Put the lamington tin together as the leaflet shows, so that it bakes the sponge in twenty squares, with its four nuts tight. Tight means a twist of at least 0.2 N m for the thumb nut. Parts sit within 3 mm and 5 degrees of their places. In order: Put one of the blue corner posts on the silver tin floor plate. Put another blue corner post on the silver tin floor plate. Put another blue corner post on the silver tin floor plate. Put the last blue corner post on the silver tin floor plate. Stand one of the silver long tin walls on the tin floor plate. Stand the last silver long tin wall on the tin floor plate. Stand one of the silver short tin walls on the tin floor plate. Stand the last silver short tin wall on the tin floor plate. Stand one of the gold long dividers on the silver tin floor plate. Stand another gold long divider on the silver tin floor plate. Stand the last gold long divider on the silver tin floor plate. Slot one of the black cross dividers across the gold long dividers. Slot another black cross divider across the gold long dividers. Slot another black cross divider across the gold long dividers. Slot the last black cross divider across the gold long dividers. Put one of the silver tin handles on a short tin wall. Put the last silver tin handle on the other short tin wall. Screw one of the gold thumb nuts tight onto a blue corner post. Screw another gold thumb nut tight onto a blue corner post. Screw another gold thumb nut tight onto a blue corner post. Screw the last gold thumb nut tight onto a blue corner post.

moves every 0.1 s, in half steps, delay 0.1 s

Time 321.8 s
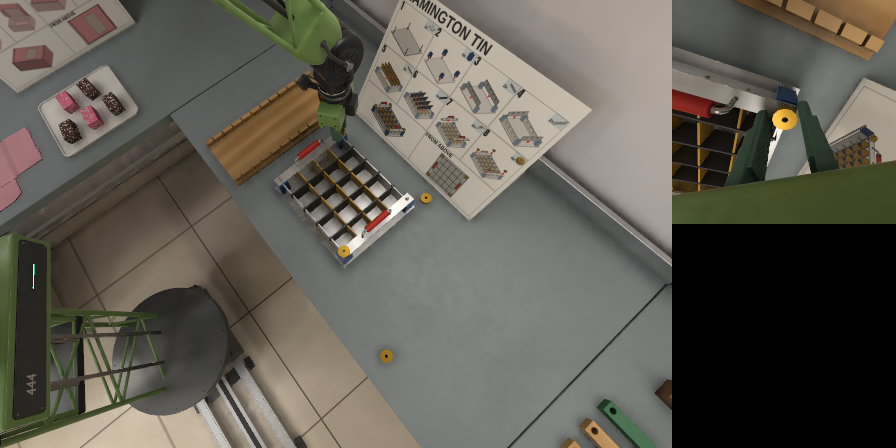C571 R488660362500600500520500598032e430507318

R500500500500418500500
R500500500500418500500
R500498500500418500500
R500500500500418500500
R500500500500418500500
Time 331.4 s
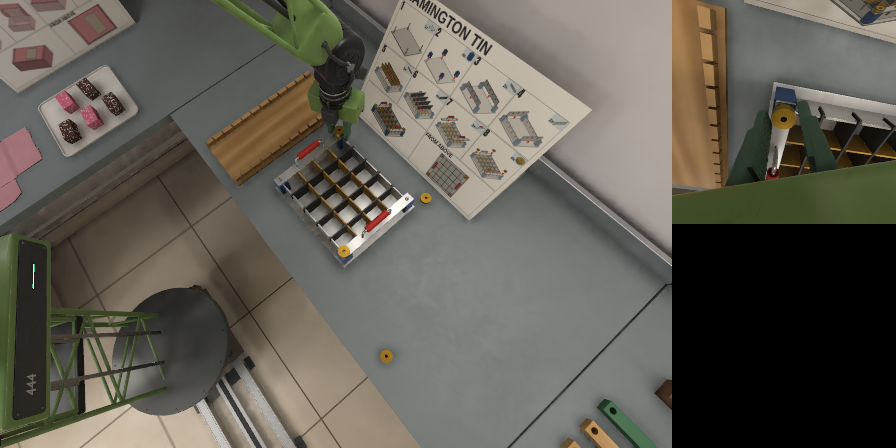C571 R488660362500600500596500474031e430508318

R500500500500418500500
R500502500500418500500
R498500501500420500500
R498500501500420500500
R500500500500418500500
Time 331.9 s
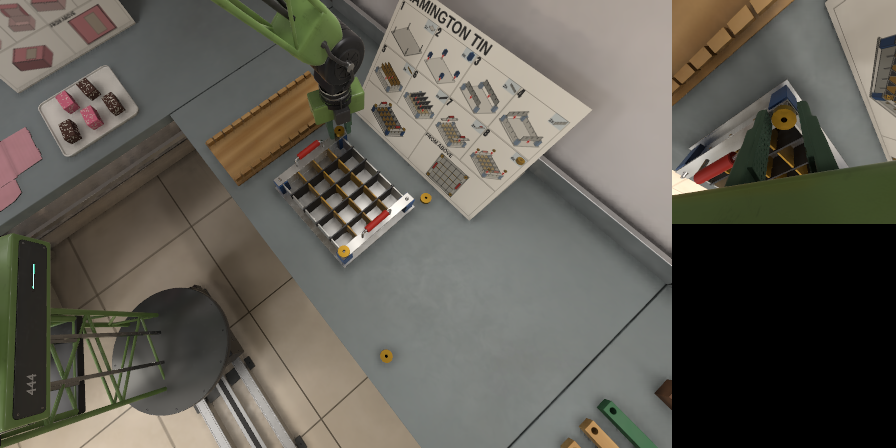C571 R488660362500600499592500540031e430508318

R502500499500418500500
R502500499500418500500
R500500500500418500500
R500500500500418500500
R500500500500420500500
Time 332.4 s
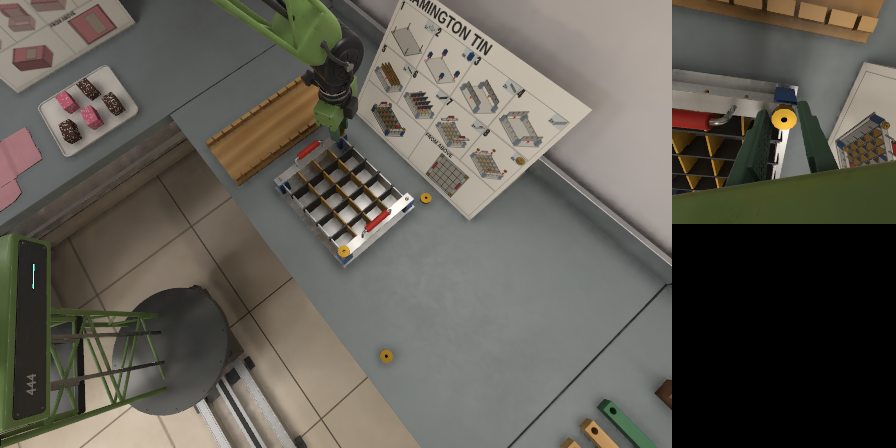C571 R488661362501600500531500595031e430507318

R500500500500420500500
R500500500500418500500
R500500500500418500500
R500500500500418500500
R500500500500418500500
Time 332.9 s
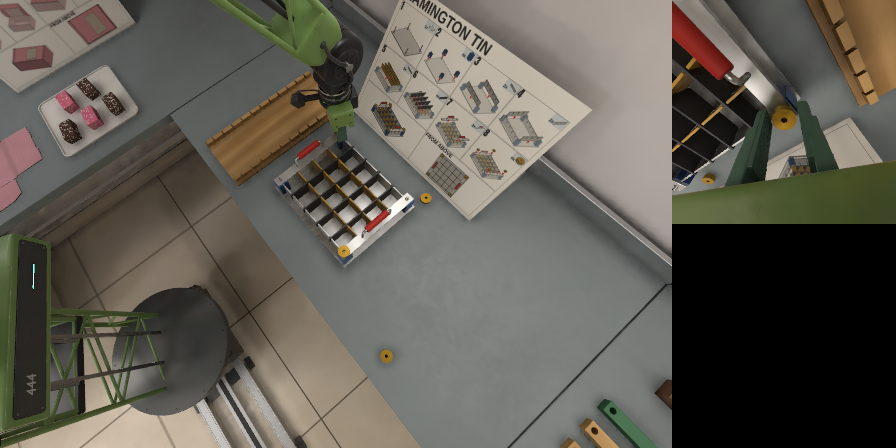C571 R488660362501600500464500593031e430507318

R500500500500418500500
R500500500500420500500
R500500500500420500500
R500500500500418500500
R500500500500418500500
